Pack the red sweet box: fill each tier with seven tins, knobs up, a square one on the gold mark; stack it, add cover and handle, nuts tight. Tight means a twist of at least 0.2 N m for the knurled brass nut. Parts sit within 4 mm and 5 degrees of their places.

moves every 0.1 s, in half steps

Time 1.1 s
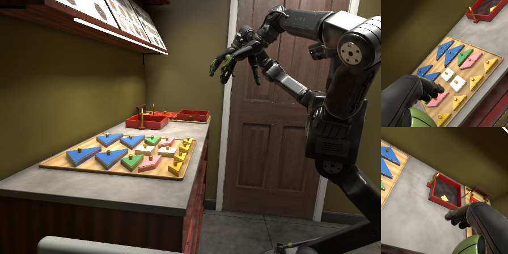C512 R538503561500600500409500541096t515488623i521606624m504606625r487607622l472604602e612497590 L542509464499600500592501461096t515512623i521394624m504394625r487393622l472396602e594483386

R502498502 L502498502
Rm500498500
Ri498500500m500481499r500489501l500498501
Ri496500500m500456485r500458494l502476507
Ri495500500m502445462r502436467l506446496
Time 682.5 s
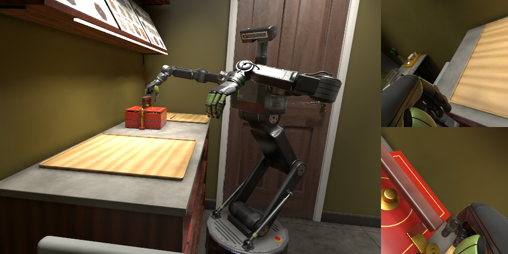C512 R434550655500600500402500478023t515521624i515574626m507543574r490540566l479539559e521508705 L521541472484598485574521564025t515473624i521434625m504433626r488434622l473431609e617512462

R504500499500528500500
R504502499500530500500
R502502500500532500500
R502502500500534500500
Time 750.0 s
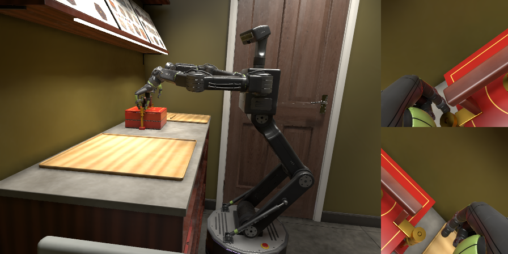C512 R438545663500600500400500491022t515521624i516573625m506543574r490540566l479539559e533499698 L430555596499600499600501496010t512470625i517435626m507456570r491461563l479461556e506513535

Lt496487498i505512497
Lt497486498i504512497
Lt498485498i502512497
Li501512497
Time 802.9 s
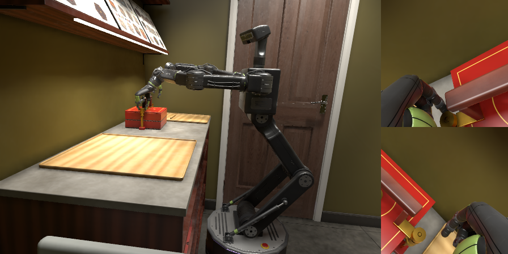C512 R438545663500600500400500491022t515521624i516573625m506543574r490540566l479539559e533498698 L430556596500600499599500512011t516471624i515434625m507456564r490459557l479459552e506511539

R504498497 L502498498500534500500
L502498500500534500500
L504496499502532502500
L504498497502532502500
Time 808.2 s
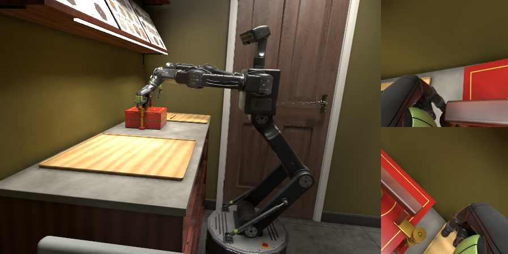C512 R438545663500600500400500491022t515521624i516573625m506543574r490540566l479539559e533499698 L430556596500600499589501546012t515471624i515432626m506457574r490460566l479461560e506510549

Lt501487496i502518495m500500497r500500497l501500497
Lt501483495i502519494
L504498497500502500500m500500497r500500497
L504498497500508500500t502483495m500500497r500500497l501500497
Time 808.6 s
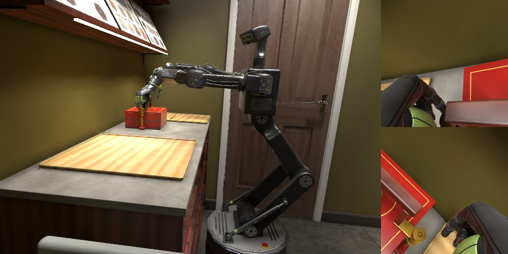C512 R438545663500600500400500491022t515521624i516573625m506543574r490540566l479539559e533499698 L429556596500600499589501545010t515470624i515435625m506457570r490460563l479461557e506510549

L504498497500514500500m500500497
L504498497500520500500t502484495i503516495m500500497r500500497
L504498497500522500500t501490497i502511497m500500497r500499497l500500498
L504498497502524500500t499493498i501508498m500500497l500500498
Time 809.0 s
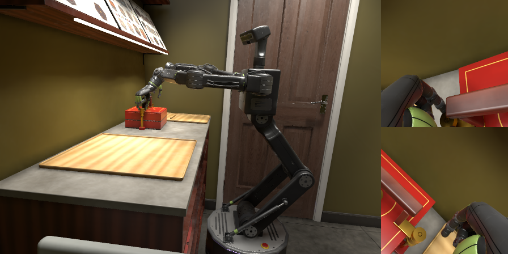C512 R438545663500600500400500491022t515521624i516573625m506543574r490540566l479539559e533499698 L430556595500600498594501534010t517470624i515435625m506457567r490460560l480461554e506510545

L504498499502528500500m500500497r500499497l500499498
L502498500500530500500m500499498r500499498
L502496498500532500500
L504496497500532500500m500499499r500499499l500499500
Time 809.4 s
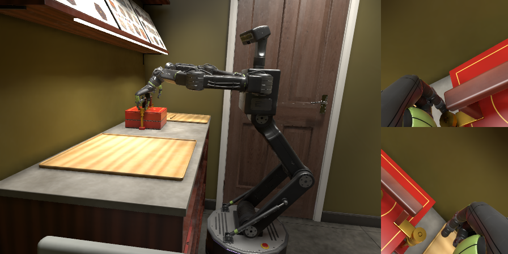C512 R438545663500600500400500491022t515521624i516573625m506543574r490540566l479539559e533499698 L430556596500600499599500512011t516470624i515434625m506456564r490458557l479460552e506511539

L504498497500532500500
L502498498502534500500
L502498498502534502500t498494499l500499500
L502498498500534502500e501502484
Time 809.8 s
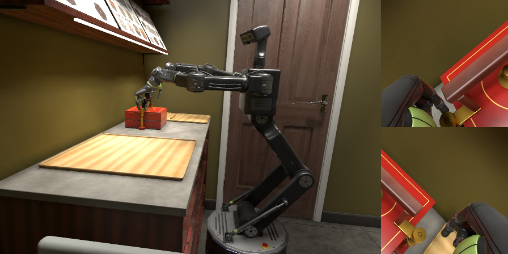C512 R438545663500600500400500491022t515521624i516573625m506543574r490540566l479539559e533499698 L430556596499600499599501487011t516471624i515435625m506455563r490458557l479459552e506513533

L504498497500532500500
L502498498500530500500
L502498498500526500500
L504498497502524500500
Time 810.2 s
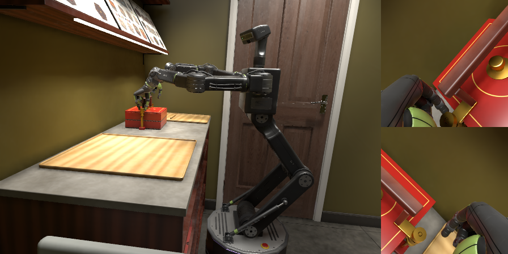C512 R438545663500600500400500491022t515521624i516573625m506543574r490540566l479539559e533498698 L430556596499600499594501466011t515471624i515435625m506455563r490458557l478459552e506513531

L504498497502522500500
L502498498500520500500
L502498498500516500500
hold
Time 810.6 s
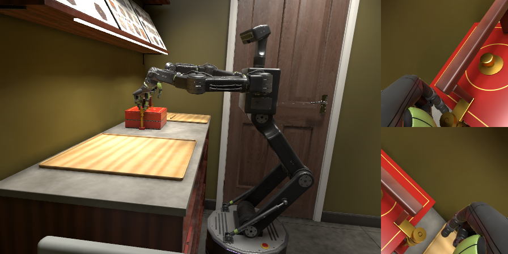C512 R438545663500600500400500491022t515521624i516573625m506543574r490540566l479539559e533498698 L430556596499600499588500452011t515471624i515435625m506455563r490458557l478459552e506515530

Lt499492498
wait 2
Lt499495499i501505499
Lt500499500i500501500
Lt500502500i500498500
Lt500504500i500496500
Lt500507500i500493500m500500501r500500501l500500501
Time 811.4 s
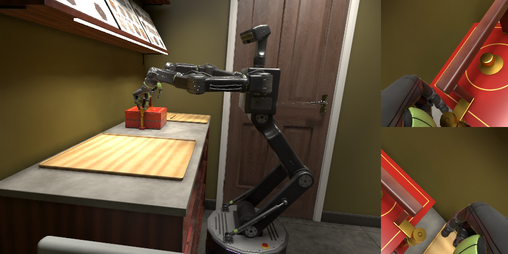C512 R438545663500600500400500491022t515521624i516573625m506543574r490540566l479539559e533498698 L430556596499600499587500452015t515474625i515432625m506455563r490458557l478459552e506515530

Li500495500m500501505r500502503l500500503
Lm500500506r500502506l500501503
Lm500500506l500500503
L504496499500498500500m500500506l501502504
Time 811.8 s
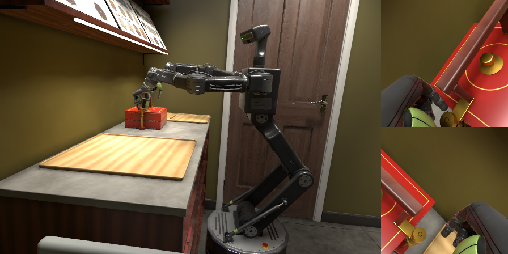C512 R438545663500600500400500491022t515521624i516573625m506543574r490540566l479539559e533498698 L430556596499600499588500452022t515479625i515428625m506456570r490460562l478459555e506515530

L504498499500488500500m500501504r500500502
L504498499500480500500m500501503r500500502l501501503
L504498499500474500500m500500502r500500502l500500502
L502496500500472500500r500500502
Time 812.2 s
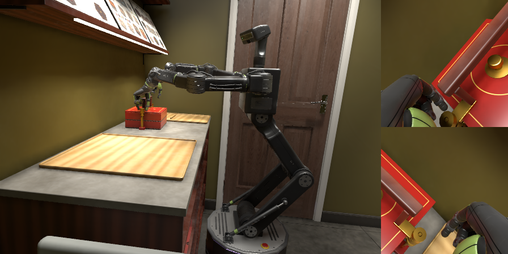C512 R438545663500600500400500491022t515521624i516573625m506543574r490540566l479539559e533498698 L430556596500600499594500466022t515479625i515428625m506457574r490460565l479461559e506514530

L502496500500472502500
L504498497500470502500
Re499502496 L504498497500468500500e497488519
L502498500500468500500
